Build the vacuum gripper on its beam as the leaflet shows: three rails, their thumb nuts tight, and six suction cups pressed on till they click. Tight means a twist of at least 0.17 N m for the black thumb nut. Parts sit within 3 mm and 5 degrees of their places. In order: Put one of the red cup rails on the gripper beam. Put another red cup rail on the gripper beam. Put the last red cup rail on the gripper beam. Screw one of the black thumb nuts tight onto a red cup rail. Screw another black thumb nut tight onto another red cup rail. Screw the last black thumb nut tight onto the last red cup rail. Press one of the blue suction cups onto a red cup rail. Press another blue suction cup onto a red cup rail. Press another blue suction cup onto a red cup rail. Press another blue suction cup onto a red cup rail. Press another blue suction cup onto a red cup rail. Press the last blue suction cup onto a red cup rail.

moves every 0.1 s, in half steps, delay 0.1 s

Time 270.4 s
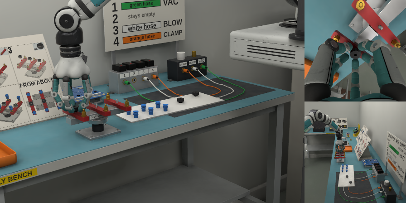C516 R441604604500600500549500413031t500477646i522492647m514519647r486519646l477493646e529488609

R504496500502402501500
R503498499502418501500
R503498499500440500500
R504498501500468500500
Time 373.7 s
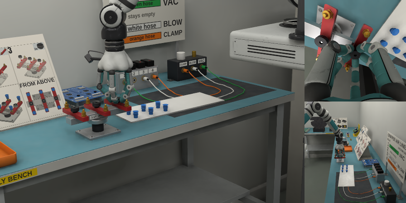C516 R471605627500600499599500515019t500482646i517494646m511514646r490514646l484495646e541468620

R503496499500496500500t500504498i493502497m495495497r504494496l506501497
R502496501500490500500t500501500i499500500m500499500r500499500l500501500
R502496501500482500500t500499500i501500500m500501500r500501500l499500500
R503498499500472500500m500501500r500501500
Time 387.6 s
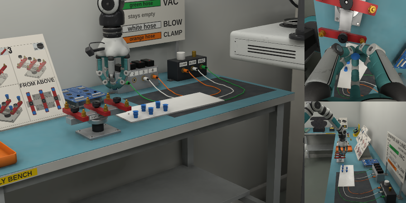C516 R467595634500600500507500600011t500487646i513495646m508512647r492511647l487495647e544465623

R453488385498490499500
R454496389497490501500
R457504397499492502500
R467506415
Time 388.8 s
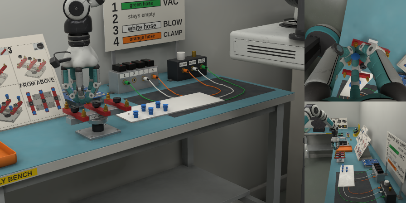C516 R450594594500600499497501600012t500487646i513496646m508512647r492511647l487496647e535477605

R504520501
R502512501
R502512501
R504512501
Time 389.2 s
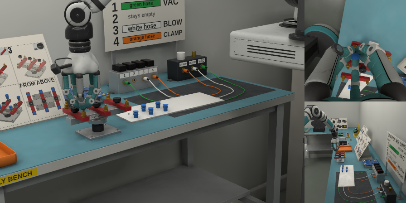C516 R449599594499600501496499600012t500487646i513496646m508512647r492511647l487496647e534478604

R502514501
R502516501
hold
R504516501t500515491i480507487m487482486r513482486l521507486
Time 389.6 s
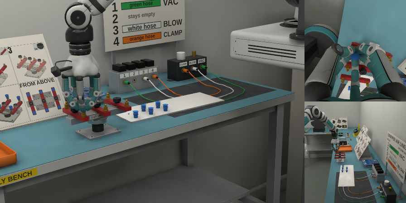C516 R449600594498600501496499600011t500487646i513496646m508512646r491511646l487496646e533480604

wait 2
R504508501
R504502501
R504498501
R504494501
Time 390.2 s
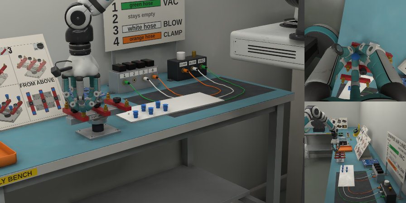C516 R449600594499600501496499600011t500487646i513496646m508512646r492511646l487495647e534480604

R504492501
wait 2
R502494501t500508496i489504494m493490494r507490494l511504494
R502496501t500501500i499500500m499500500r500499500l501500500
Rt500499500i501500500m500501500r500501500l499500500
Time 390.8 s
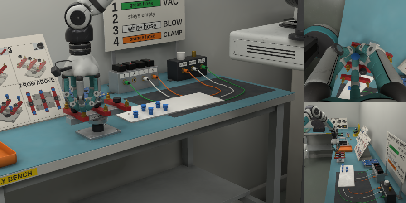C516 R449600594499600501496499600012t500486646i513495646m508512647r491512647l487495647e534479604

R502500501m500500499
R502500501t500500499i500500499m500500499r500500499l500500499
R504494501t500499499i501500499m501501499r500501499l500500499
R504482501t500495499i505499499m503504499r497504499l496499499
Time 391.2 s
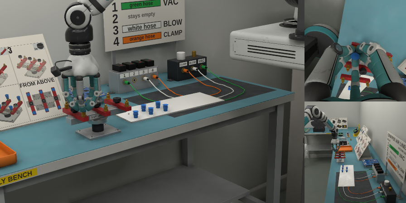C516 R449600594499600501496499600016t500484647i515495647m509513647r490513647l485494647e534479604

R504470501t500493500i507498500m504505500r496505500l493498499
R507466505m503504500r497504500
R512468513t500498500i502499500l497499500
R526476533500498500500m501500500
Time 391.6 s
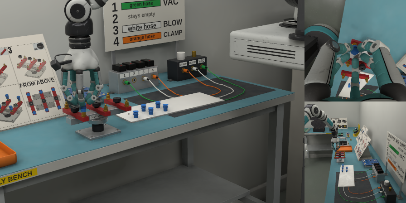C516 R449595595499600501496499600027t500478647i521493646m512518646r487517646l479493646e536476605

R539484557500496500500i499500500
R553494581500492500500
R565502596500488500500
R568508604501488498500
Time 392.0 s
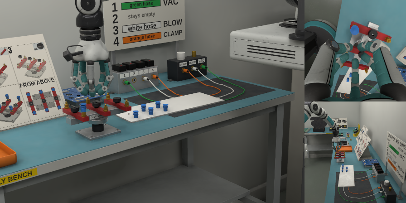C516 R457592607498600501493499600028t500478646i521493646m513518646r487518646l479493646e541468611

R568514604501488498500
R567526601500486500500
R566536599500486500500
R557544587501490498500l500501500
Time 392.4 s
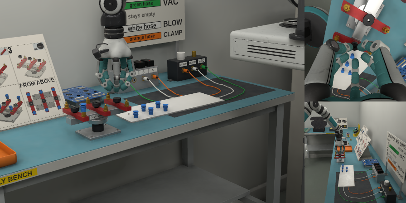C516 R472596630499600500483500599028t500478646i521493646m513518646r487518646l479493646e546463621

R548548573501492498500
R533544549
R520534527500498500500
R511518510
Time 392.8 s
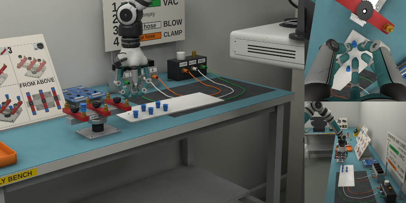C516 R482607646500600499477500597028t500478646i521493646m513518646r487518646l479493646e546465630

hold
hold
hold
R504516500502500501500
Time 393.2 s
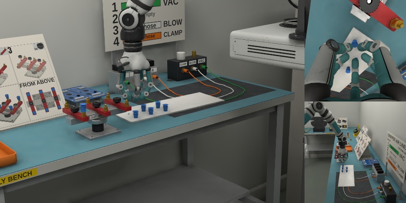C516 R483609647500600499476500597028t500478646i521493646m513518646r487518646l479493646e545466631

R504536500
R504546500
R504546500
R503538499
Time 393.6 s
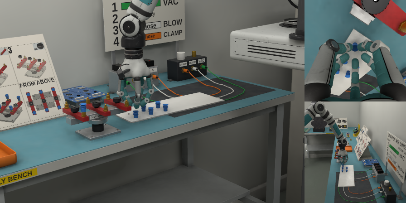C516 R484616647500600500476500597028t500478646i521493646m513518646r487518646l479493646e541470632

R503526499
R504512500
hold
hold
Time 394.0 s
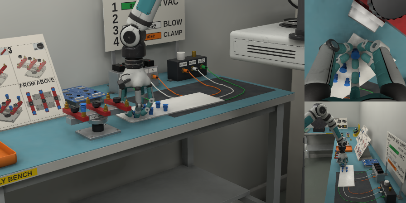C516 R484623647500600500476500597028t500478646i521493646m513518646r487518646l479493646e539474633

hold
R502498501t500503500i498501500m498498500r502498500l503500500
Rt500504500i496502500m497497500r503497500l504501500
Rt500504500m497497500r503497500l504501500
Rt500504500i496502500m497496500r502496500l504501500
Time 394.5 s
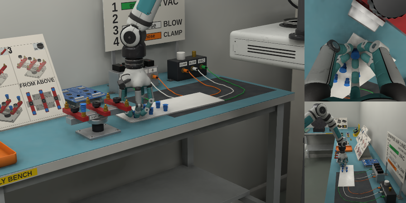C516 R484623647499600500476500597024t500480646i519494646m512516646r488517646l480494646e539475633

Rt500504500i496501500m498496500r502496500l504501500
Rt500504500i496501500m498496500r502496500l504501500
Ri495501500m497496500r503496500l504502500
Rt500501499i498500499m499499499r501499499l501501499
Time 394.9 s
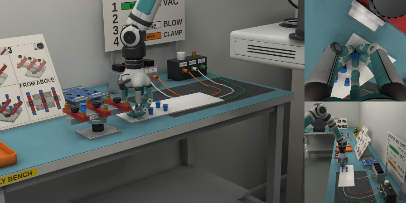C516 R484623647499600500476500597016t500484647i515495647m509513647r490513647l485495647e539475633

Rt500506497i491503495m495493495r505493495l508503495
R503498499501500498500t500512493i484506489m490487490r510486490l516505490
Rt500515491i480507486m488483487r513483486l520506487
Rr512483487
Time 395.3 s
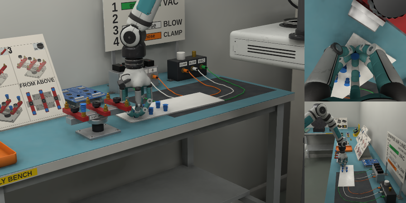C516 R484623647500600500476500597012t500486646i514496646m508511646r491512646l486495646e538475633

Rm490485488l517506488
Rt500512493m490486490
Ri481505488m491487490l516506489
hold
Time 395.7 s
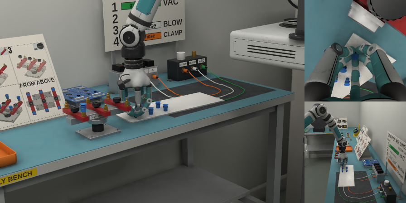C516 R484623647500600501476500597009t500487645i513496646m507509645r492511646l488496645e538475632

hold
R502486501
R502472501
R503450499
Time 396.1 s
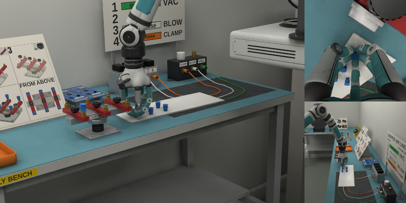C516 R484622647500600501476500597011t500486646i513496646m507510645r492511646l487495645e539474632

R498432495
R480420484500498500500i480504487m489484488
R459418472500496500500
R435428457500496500500
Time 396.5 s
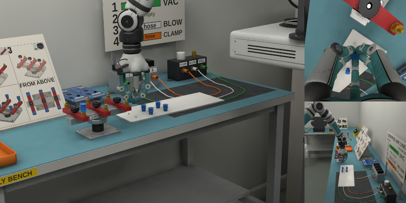C516 R482608645500600501476499597011t500486646i513496646m508511646r492511646l487495645e544466630

R420444445500494500500
R410460439500494500500
R406472436500496500500
R406482436499496502500
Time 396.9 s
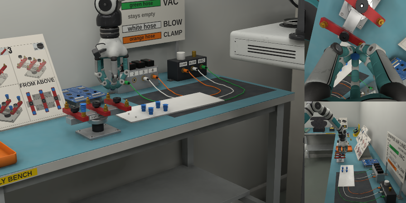C516 R464595634500600501472499596011t500486646i513496646m508511646r492511646l487495645e542467623

R406490436499494502500
R415498441
R427504450499496502500
R447508464
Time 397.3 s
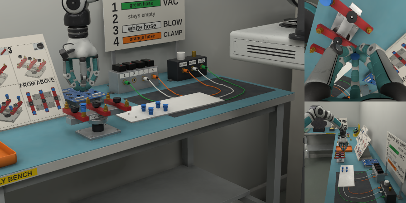C516 R443593620500600501469499595011t500486646i513496646m508511646r492511646l487495645e532481617

R468508477
R485502488
hold
Rt500514492r510483488l518507489
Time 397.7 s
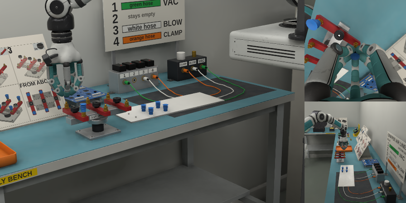C516 R434595614500600501467499595011t500486646i513496646m508511646r492511646l487495645e528490614

hold
R504500501
R501510503
R501518503500502500500
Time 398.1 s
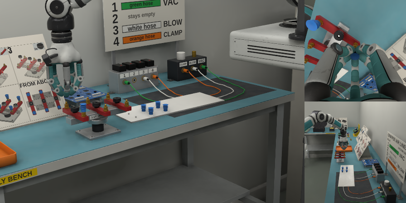C516 R434595614500600501467499595011t500486646i513496646m508511646r491511646l486495646e528490614

R502518501
R504514501
R504512501t500514491m490484488l518508488
R504512500
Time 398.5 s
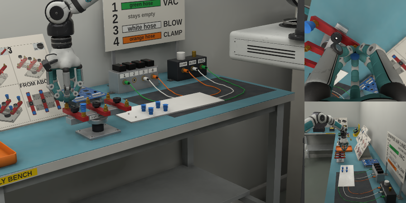C516 R433599615500600501468499595011t500486646i513496646m508511646r491511646l486495646e527493614

R504512500
R504516500
R504518500
hold
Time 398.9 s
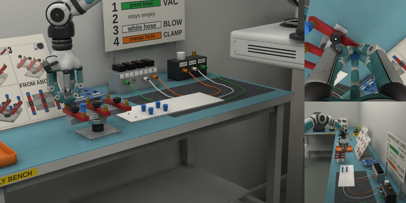C516 R433600615499600501468499595011t500486646i513496646m508511645r491511646l486495646e526494614

hold
R504510501
R504504501
R504498501
R504494501
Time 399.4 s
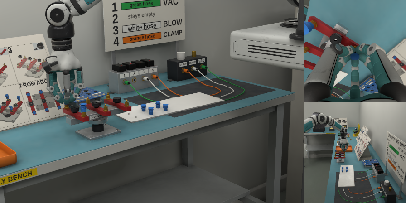C516 R433601615500600501468499595011t500485646i513496646m508511645r491511646l486495646e526494614

hold
Ri480504487m491485489r511484488
R504494500
hold
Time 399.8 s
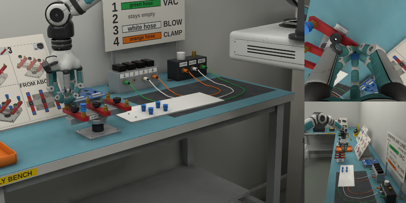C516 R433600615500600501468499595011t500485646i513496646m508511645r491511646l487495646e526494614

Rt500511494i485503491m492488492r508488492l514506492
Rt500504498i495501497m497496497r503496497l505502497
R504496501t500499500i501500500m500501500r499500500l499500500
R504498501
Rm500500499r499500500
Rt500500499i500500499m500500499r500501499l499500499
R503496499t500497499i502499499m502502499r498502499l497499499
R503484499t500496500i504499500m503504500r498504500l496499500
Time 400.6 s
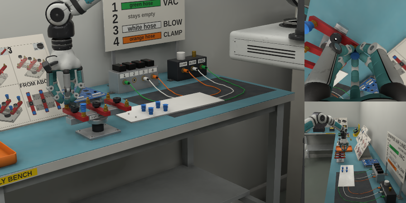C516 R433600615500600501468499595016t500483646i516495646m509512646r490512646l485494646e526493614

R504470500t500496500i503499500m502503500r498503500
R509464503i503499501m502503501r498503501
R518466509m501502501l498500501
R535474521500498500500t500500501m501502501r499502501
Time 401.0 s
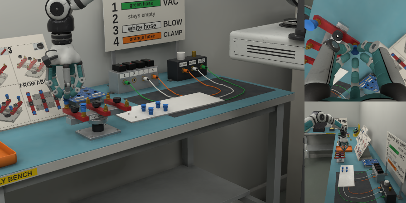C516 R434595615500600501468499595024t500479646i519494646m512516645r488516646l481493646e528490614

R555484535500496500500t500500501i501500500
R579490551500494500500l499500500
R595494561500492500500
R602500565500490500500
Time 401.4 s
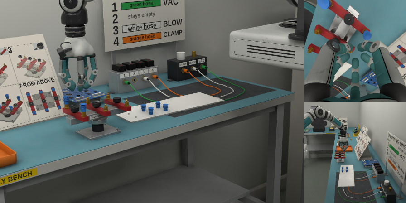C516 R445592623499600501466499594027t500478647i520494646m513517646r487517647l480493646e534477618

R604508566501488498500
R605514567501488498500
R604518566500490500500
R602526565498490499500
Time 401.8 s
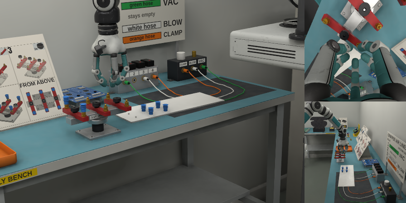C516 R468594637499600501458499591027t500478647i520494646m513517646r487517647l479493646e545464624

R599534562499490497500
R586544555501490498500
R571546545502492501500
R550542531
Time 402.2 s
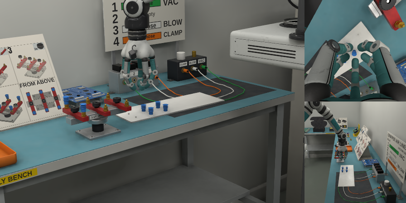C516 R489602651499600500451500587027t500478647i521494646m513517646r487517647l479493646e551460632

R530532517
R514516507501500498500
hold
R503498499
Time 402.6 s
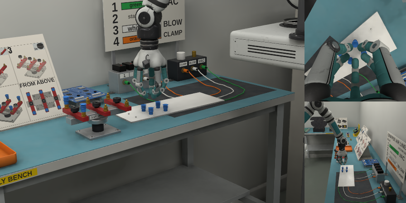C516 R496609656500600500449500586027t500478647i521494646m513517646r487517647l479493646e550462636

hold
hold
hold
R502516501
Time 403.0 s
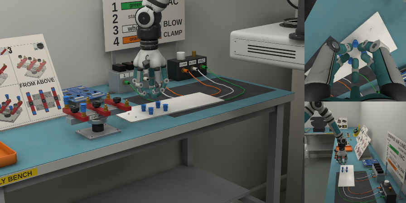C516 R496609655500600500449500586027t500478647i521494646m513517646r487517647l479493646e550462636

R502536501
R502546501
R502546501
R503538499
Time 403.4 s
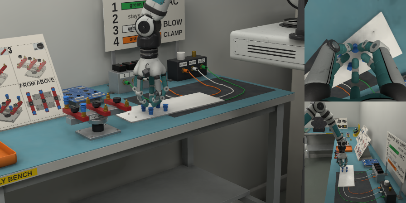C516 R496618656500600500449500586027t500478647i521494646m513517646r487517647l479493646e546467637

R504526500
hold
R502502501
R503498499
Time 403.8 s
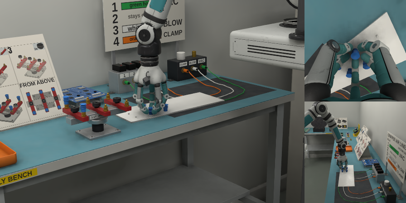C516 R496623656500600500449500586027t500478647i521494646m513517646r487517647l479493646e543471638

hold
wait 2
Rt500504500i497501500m498498500r502497500l503501500
Rt500505500i496501500m497497500r503496500l504501500
Rt500505500i495501500m497496500r503496500l504502500
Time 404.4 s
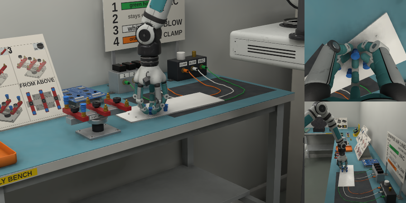C516 R496623655500600500449500586024t500481647i519494647m512517646r488516647l481494646e543471638

Rt500505500i495501500m497496500r503496500l504502500
Rt500505500i495502500m497496500r503496500l504502500
Rt500502500i495502500m497496500r503495500l505501500
Rt500500499i499500500m500500499r500500499l503501500
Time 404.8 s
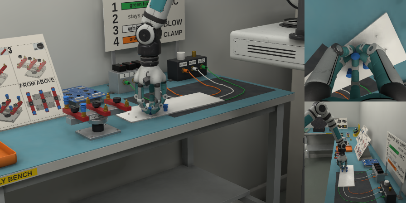C516 R496623655500600500449500586015t500485648i515495647m509513647r491513648l485495647e543471638

Rt500507496i492503495m495493495r506492494l508502495
Rt500514493i484505490m490486490r510486490l515505490
Rt500517490i479507485m487482486r513482486l520506486
Rt500516491i480506487
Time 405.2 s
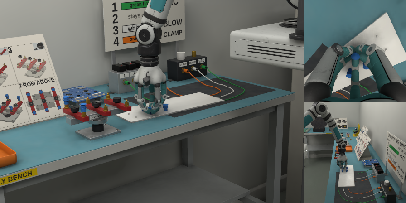C516 R496623655500600500449500586012t500487647i512496646m509512646r492511646l487496646e543471638

Ri482506488r512484487
Rr511485488l518505488
hold
hold
R502486501
